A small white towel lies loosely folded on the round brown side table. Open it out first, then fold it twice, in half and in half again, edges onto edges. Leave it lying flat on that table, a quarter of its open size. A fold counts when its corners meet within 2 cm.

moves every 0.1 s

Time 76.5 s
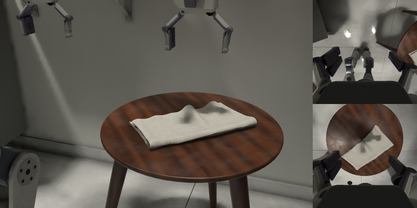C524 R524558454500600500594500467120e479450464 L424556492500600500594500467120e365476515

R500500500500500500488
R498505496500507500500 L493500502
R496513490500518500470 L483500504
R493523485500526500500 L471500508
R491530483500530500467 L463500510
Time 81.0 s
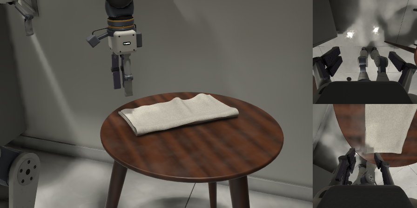C524 R479582461500600500537500407052e461462479 L395556499500600500594500467120e337472520

R500500500
R500500500500500500497
hold
hold
hold
R503509497498500499500
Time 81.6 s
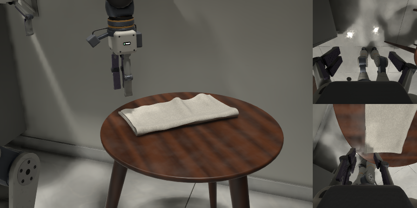C524 R479582461500600500537500407049e461462479 L395556499500600500594500467120e337472520

R505519494496500499500
R504525494496500499500
R501525497496501498500
R500520499
R500513500
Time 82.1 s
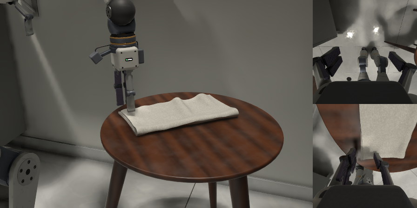C524 R480593459502600493536493407049e462473481 L395556499500600500594500467120e337472520

R500506501
R500502500
hold
R500500500500500500491
hold
hold
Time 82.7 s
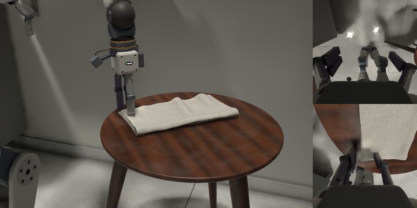C524 R480595459503600493536493407049e461475482 L395556499500600500594500467120e337472520

hold
hold
hold
R500500500500500500492
R501500498
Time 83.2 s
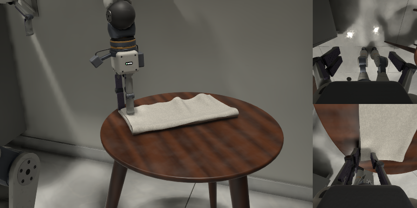C524 R480595459503600494536493407032e461475482 L395556499500600500594500467120e337472520

R501500497500500500492
R502500495
R502500495500500500490
R502501495500500500490
R501501496500500500494
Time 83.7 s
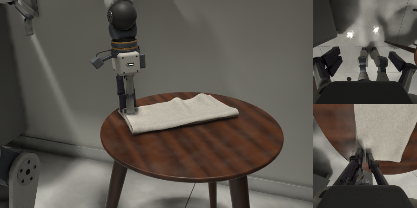C524 R481595457502600494536493407014e461476482 L395556499500600500594500467120e337472520

R501501495
R502501495500500500493
R502501495e504502499
R502501496500500500495
hold
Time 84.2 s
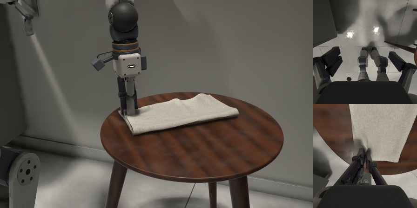C524 R482595455502600494536493407004e462477481 L395556499500600500594500467120e337472520

hold
hold
R501491498503500501490
R501480496506500502500
R503472491507500503500
R506469486507500503500
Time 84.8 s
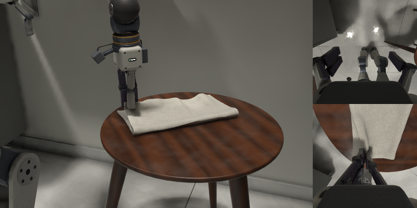C524 R483588453500600500536500407004e463472480 L395556499500600500594500467120e337472520

R509468478508500503500
R511469471509500504500e533482481
R514473463509500504500e544489473
R517478457509500504500
R518486452509500504500
